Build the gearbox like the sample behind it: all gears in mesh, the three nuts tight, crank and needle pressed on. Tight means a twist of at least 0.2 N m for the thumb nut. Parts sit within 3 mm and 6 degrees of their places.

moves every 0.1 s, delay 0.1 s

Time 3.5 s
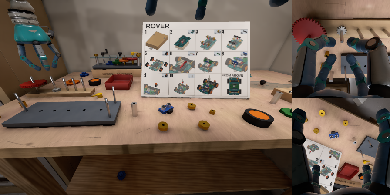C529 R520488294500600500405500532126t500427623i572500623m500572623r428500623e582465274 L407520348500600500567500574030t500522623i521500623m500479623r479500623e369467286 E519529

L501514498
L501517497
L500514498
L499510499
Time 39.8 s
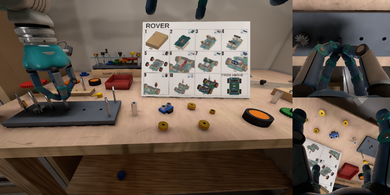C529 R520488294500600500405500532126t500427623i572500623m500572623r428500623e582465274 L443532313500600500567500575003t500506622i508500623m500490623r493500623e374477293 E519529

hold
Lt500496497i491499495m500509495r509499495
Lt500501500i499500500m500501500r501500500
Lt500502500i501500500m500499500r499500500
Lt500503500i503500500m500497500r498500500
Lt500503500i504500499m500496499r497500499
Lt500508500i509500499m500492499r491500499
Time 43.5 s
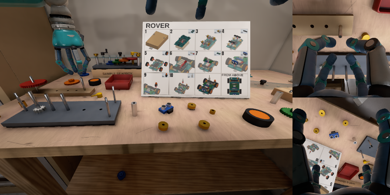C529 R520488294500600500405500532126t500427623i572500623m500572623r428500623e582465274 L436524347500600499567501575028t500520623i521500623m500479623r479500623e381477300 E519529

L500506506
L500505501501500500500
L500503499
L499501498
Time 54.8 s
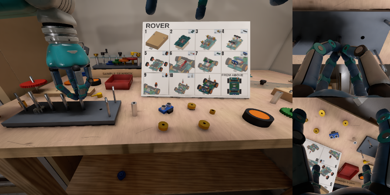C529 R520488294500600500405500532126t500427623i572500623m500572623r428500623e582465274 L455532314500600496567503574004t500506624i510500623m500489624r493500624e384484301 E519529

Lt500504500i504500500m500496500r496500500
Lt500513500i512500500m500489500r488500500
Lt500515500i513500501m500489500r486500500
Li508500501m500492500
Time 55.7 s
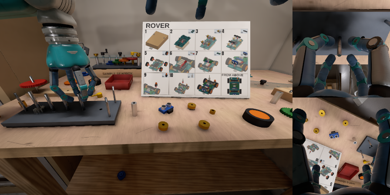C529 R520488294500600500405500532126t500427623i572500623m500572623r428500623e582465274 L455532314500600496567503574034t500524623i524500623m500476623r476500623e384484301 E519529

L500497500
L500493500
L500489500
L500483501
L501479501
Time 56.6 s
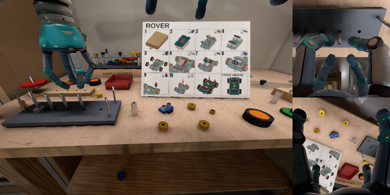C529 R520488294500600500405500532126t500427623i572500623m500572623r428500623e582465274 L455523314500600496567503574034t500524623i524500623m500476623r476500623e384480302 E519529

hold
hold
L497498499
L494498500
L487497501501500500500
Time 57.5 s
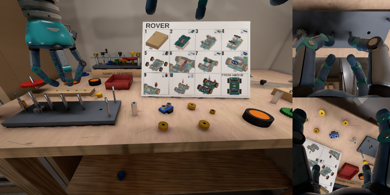C529 R520488294500600500405500532126t500427623i572500623m500572623r428500623e582465274 L446522316500600497567502574034t500524623i524500623m500476623r476500623e377475296 E519529

L467495505501500500500
L467495505501500500500
L467496505
L467499505501500500500
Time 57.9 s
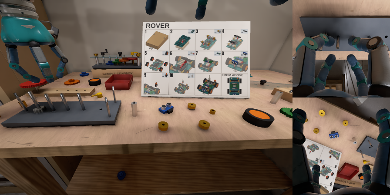C529 R520488294500600500405500532126t500427623i572500623m500572623r428500623e582465274 L432520318500600499567500575034t500524623i524500623m500476623r476500623e368466285 E519529

L467501505
L467500505
L466499505
L466500505
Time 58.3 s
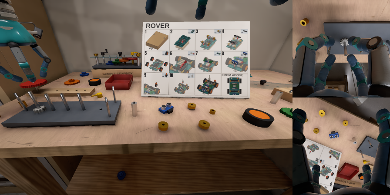C529 R520488294500600500405500532126t500427623i572500623m500572623r428500623e582465274 L418521320500600500567500574034t500524623i524500623m500476623r476500623e364453274 E519529

L468500505
L470501505
L472503505
L478506503
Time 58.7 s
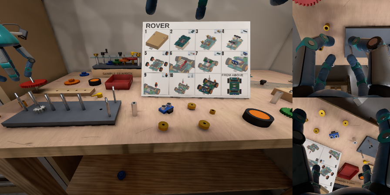C529 R520488294500600500405500532126t500427623i572500623m500572623r428500623e582465274 L404522323500600500567500574034t500524623i524500623m500476623r476500623e365443267 E519529

L484510501
L491514500
L497517499
L500518499
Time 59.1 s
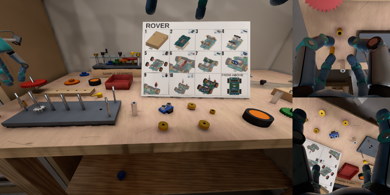C529 R520488294500600500405500532126t500427623i572500623m500572623r428500623e582465274 L396527324500600500567500574034t500524623i524500623m500476623r476500623e365442266 E519529

L500518498
L500515498
L500512499
L500507500
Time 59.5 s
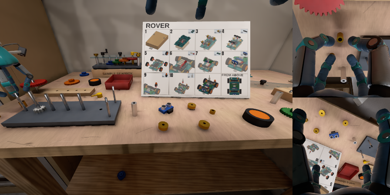C529 R520488294500600500405500532126t500427623i572500623m500572623r428500623e582465274 L396535323500600500567500574034t500524623i524500623m500476623r476500623e364447268 E519529

L500504500
hold
hold
hold
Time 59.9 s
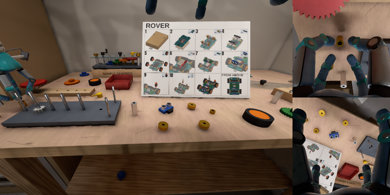C529 R520488294500600500405500532126t500427623i572500623m500572623r428500623e582465274 L396538324500600500567500575034t500524623i524500623m500476623r476500623e363449269 E519529

L499500499
L499502499
L499505499
L499507500
L500508500
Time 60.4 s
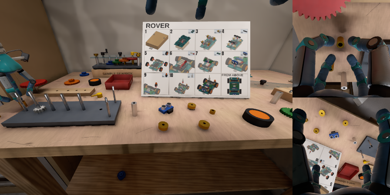C529 R520488294500600500405500532126t500427623i572500623m500572623r428500623e582465274 L396539324500600500567500574034t500524623i524500623m500476623r476500623e363450269 E519529

L500508499
L500507499
L500506500
L500504500
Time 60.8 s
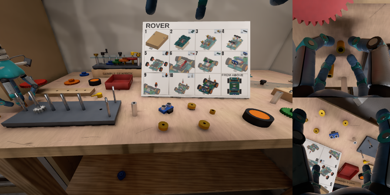C529 R520488294500600500405500532126t500427623i572500623m500572623r428500623e582465274 L396543323500600500567500575034t500524623i524500623m500476623r476500623e363453270 E519529

L500502500
hold
L500499499
hold
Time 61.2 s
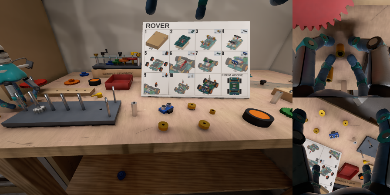C529 R520488294500600500405500532126t500427623i572500623m500572623r428500623e582465274 L396545324500600500567500575034t500524623i524500623m500476623r476500623e362455271 E519529

hold
Lt500496500i496500500m500505500r504500500
Lt500495500i495500500m500506500
Lt500495500i495500500m500506500r504500500
Lt500495500i495500500m500506500r505500500
Lt500495500i495500500m500506500r505500500
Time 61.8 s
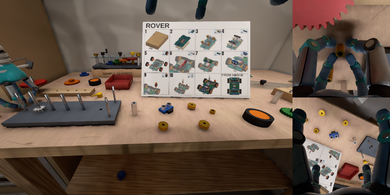C529 R520488294500600500405500532126t500427623i572500623m500572623r428500623e582465274 L396545324500600500567500575024t500519623i519500623m500482624r480500623e362455271 E519529

Lt500495500i495500500m500506500r505500500
Lt500495500i495500500m500506499r505500500
Lt500495500i495500500m500506499r505500500
Lt500499500i494500500m500501499r505500500
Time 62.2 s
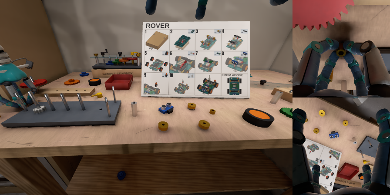C529 R520488294500600500405500532126t500427623i572500623m500572623r428500623e582465274 L396545324500600500567500575013t500513624i514500624m500487624r486500623e362455271 E519529

Lt500500499i499500499r505500500
Lt500496499i495500498m500505498r503500499
Lt500491496i489500494m500512495r509500495
Lt500488494i483500491m500517491r514500491
Lt500490495i486500493m500514493r511500493
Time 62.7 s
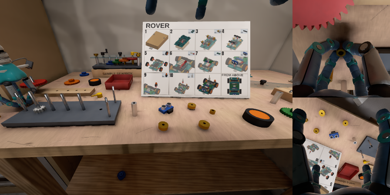C529 R520488294500600500405500532126t500427623i572500623m500572623r428500623e582465274 L396545324500600500567500575010t500512624i513500624m500489624r489500623e362455271 E519529

Lm500513493r510500494
Li485500492r509500495
L499497499
L499496499
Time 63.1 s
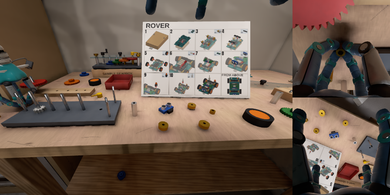C529 R520488294500600500405500532126t500427623i572500623m500572623r428500623e582465274 L396545324500600500567500575010t500512623i513500624m500489623r490500622e362455271 E519529

L500495499
L500493500
L499489500
L499485499
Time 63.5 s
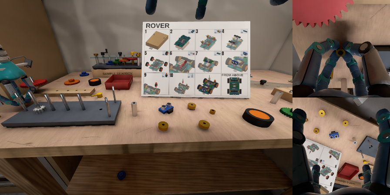C529 R520488294500600500405500532126t500427623i572500623m500572623r428500623e582465274 L396543324500600500567500575010t500512623i513500624m500489623r490500622e363454271 E519529

L500480499
L500475499m501512493
L501471500m501512493
L501469501m501512494
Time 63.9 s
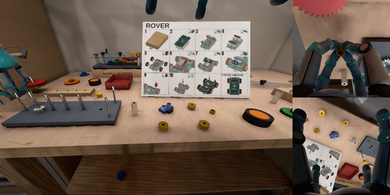C529 R520488294500600500405500532126t500427623i572500623m500572623r428500623e582465274 L396534324500600500567500574010t500512623i513500624m500489623r490500622e364448268 E519529

L504470500m501512494
L508473499m502512494
L515480497m502512494
L522487496m502512494r509500496
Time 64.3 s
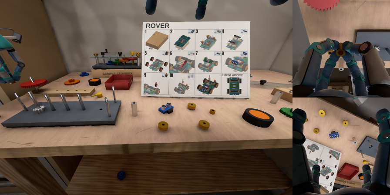C529 R520488294500600500405500532126t500427623i572500623m500572623r428500623e582465274 L398523324500600500567500575010t500512623i513500624m500489623r490500622e365441266 E519529

L528493496m502512494
L530496496m502512494
L531497496m502512494
L533496495m502512494
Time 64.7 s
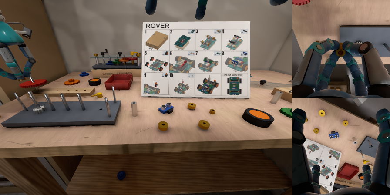C529 R520488294500600500405500532126t500427623i572500623m500572623r428500623e582465274 L411521322500600500567500574010t500512623i513500624m500489623r489500623e364447269 E519529

L534495494m502512494e502527522
L534496494m502512494e506526524
L533497493m502512494
L532499493m502512493
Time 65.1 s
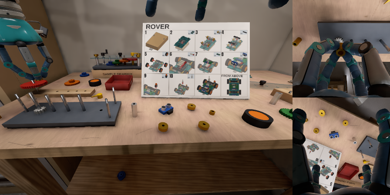C529 R518491293500600500406500534126t500427623i572500623m500572623r428500623e580468272 L424522321500600500568500573010t500512623i513500624m500489623r489500623e363461280 E519529

L532498494i484500491m502512493
L532498493t501491495m502512494
L532499492t501491495m503512494r508500495
L531500492t501491495m503512494
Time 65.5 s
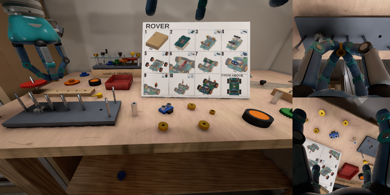C529 R520488294500600500405500532126t500427623i572500623m500572623r428500623e582465274 L440520318500600500567500575010t500512623i513500624m500489623r489500623e371470290 E519529

L528501492t501491495m503512494
L525502493t501491495m503512494
L520503494t501491495m503512494r508500496
L515504496t501491495m503512494
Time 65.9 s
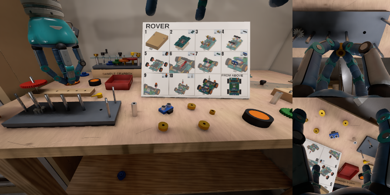C529 R520488294500600500405500532126t500427623i572500623m500572623r428500623e582465274 L452521315500600500567500575010t500512623i513500624m500489623r489500622e380478299 E519529

L508505497t501491495m503512494
L502506498t501491495m503512494
L499506498m503512494
L499504498m503512494
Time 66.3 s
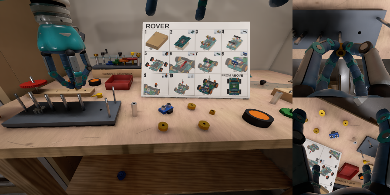C529 R520488294500600500405500532126t500427623i572500623m500572623r428500623e582465274 L454524314500600500567500575010t500512623i513500623m500489623r489500622e384481302 E519529

L500502498m503512494
Lm503512494
L500499499m503512494
Lm503512494
Lt501491496i484500491m503512494
Lt501491496m503512494
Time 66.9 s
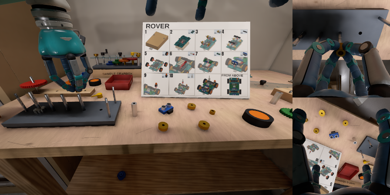C529 R520488294500600500405500532126t500427623i572500623m500572623r428500623e582466274 L455526314500600500567500575010t500512623i513500623m500489623r489500622e384482302 E519529

Lt501491496m503512494
L499499499t501490495m503512494
L498499499t501490495m503512494
L498499498t501490495m503512494r507500497
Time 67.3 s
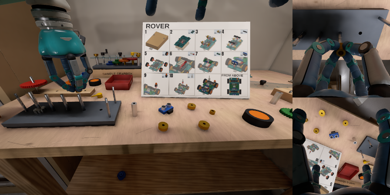C529 R520488294500600500405500532126t500427623i572500623m500572623r428500623e582466274 L454526313500600500567500575010t500512623i513500623m500489623r489500622e383482301 E519529

L499499498t501491495m503512494
L500499498t501491495m503512494
L500499498t501490495m503512494r508500496
Lt501490495i484500491m503513494r509500496
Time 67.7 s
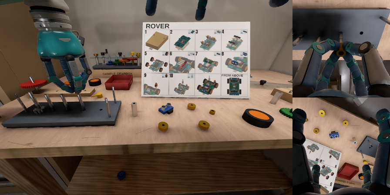C529 R520488294500600500405500532126t500427623i572500623m500572623r428500623e582466274 L454526313500600500567500575010t500512623i512500623m500489623r489500623e383482301 E519529

Lt501490495m503513493r509500495
Lt501490495m503514493r510500495
Lt501490495i484500491m503514493
Lt501490494m503514492r511500494
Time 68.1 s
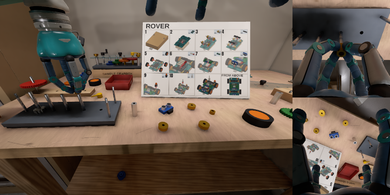C529 R520488294500600500405500532126t500427623i572500623m500572623r428500623e582466274 L454527313500600500567500575009t500511623i511500623m500489624r488500623e383482301 E519529

L499498499t501489494m503515492
L499499499t501489494m503515492r512500494
Lt501489494i483500490m503515491
L500500499t501489494m503516491r513500493
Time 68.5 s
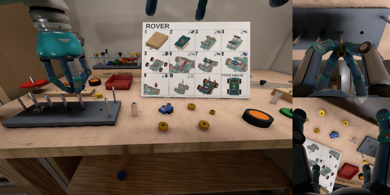C529 R520488294500600500405500532126t500427623i572500623m500572623r428500623e582466274 L454527313500600500567500575009t500511623i511500623m500489623r489500623e383482301 E519529

L500501500t501489494m503516491
L500501500t501489494m503516491
L500500499t501488494m503516491
L500500499t501488493m503517490r514500492
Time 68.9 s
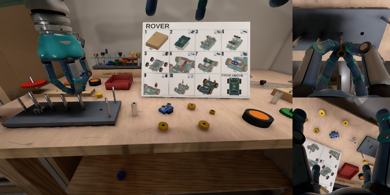C529 R520488294500600500405500532126t500427623i572500623m500572623r428500623e582466274 L454528313500600500567500575009t500511623i511500623m500489623r489500623e383483301 E519529

L500501499t501488493i482500489m503517490
Lt501488493m503517490
L499500499t501488493m503517490
Lt501488494i482500490m503517490
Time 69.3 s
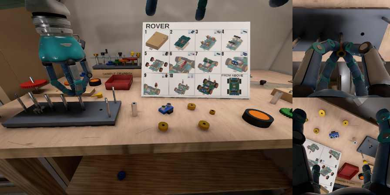C529 R520488294500600500405500532126t500427623i572500623m500572623r428500623e582466274 L454529313500600500567500575009t500511623i511500623m500489623r489500623e383483301 E519529

L500499500t501488493m503517490
Lt501488493m503517490
Lt501488493m503517490
Lm503517490r515500492
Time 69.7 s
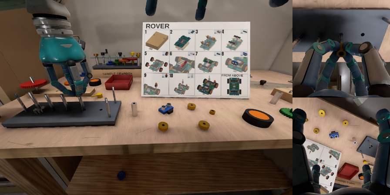C529 R520488294500600500405500532126t500427623i572500623m500572623r428500623e582466274 L454529313500600500567500575009t500511623i511500623m500489623r489500623e383483301 E519529

Lm503517490
Li483500490m503517490
Lm503517490
L500499499m503517490
L500500499m503517490
L500502499m503517490
L499503499m503517490
L500505500m503517490
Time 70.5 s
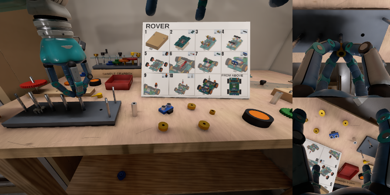C529 R520488294500600500405500532126t500427623i572500623m500572623r428500623e582466274 L454530313500600500567500575009t500511623i511500623m500489623r489500623e383484301 E519529

L500507500m503517490
L500507499m503517490
L499507499t501488494m503517490
L499507499m503517490
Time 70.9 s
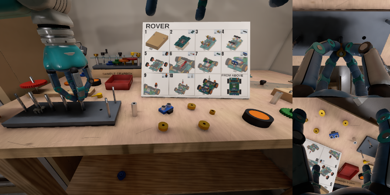C529 R520488294500600500405500532126t500427623i572500623m500572623r428500623e582466274 L454533313500600500567500574009t500511623i511500623m500489623r489500623e383485300 E519529

L500506500t501488493m503517490
L500507500t501488493m503517490
L499508499t501488493m503517490r515500491
L499507499t501488493m503517490
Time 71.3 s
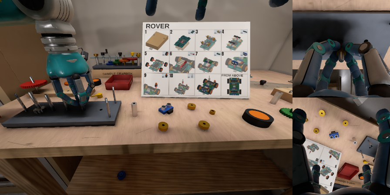C529 R520488294500600500405500532126t500427623i572500623m500572623r428500623e582465274 L454537313500600500567500574009t500511623i511500623m500489623r489500623e383487300 E519529

L500504499t501488493m503517490
L500502499t501488493m503517490
L500502499t501488493m503517490
L500501499t501488493m503517490
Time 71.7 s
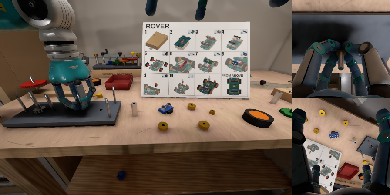C529 R520488294500600500405500532126t500427623i572500623m500572623r428500623e582466274 L454540313500600500567500575009t500511623i511500623m500489623r489500623e383489299 E519529

L500500499m503517490
Lm503517490
Lm503517490
Lm503517490
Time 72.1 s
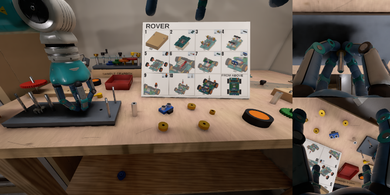C529 R520488294500600500405500532126t500427623i572500623m500572623r428500623e582466274 L454541313500600500567500575009t500511623i511500623m500489623r489500623e383489299 E519529

Lm502517490
Lm502517490
Lm502518490
Lt500491495i487500493m502513493r511500494
Lt500497499i496500498m501505498r504500498
Lt500501500i501500500m500499500r499500500
Lt500502500i502500500m500498500r498500500
Lt500503500i503500500m500497500r497500500
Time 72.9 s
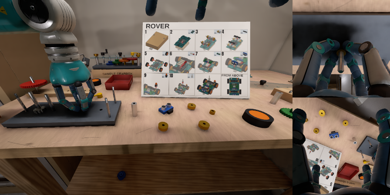C529 R520488294500600500405500532126t500427623i572500623m500572623r428500623e582466274 L454541313500600500567500575012t500513624i513500624m500487624r487500623e383489299 E519529

Lt500504499i504500499m500496499r496500499
Lt500508500i508500500m500491500r492500500
Lt500506500
L500499500t500504500m500495500
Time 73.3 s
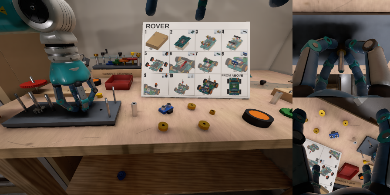C529 R520488294500600500405500532126t500427623i572500623m500572623r428500623e582466274 L454541313500600500567500575024t500519623i519500623m500482623r482500623e383489299 E519529

Li502500500
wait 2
L499497499
L499495499
L500492499
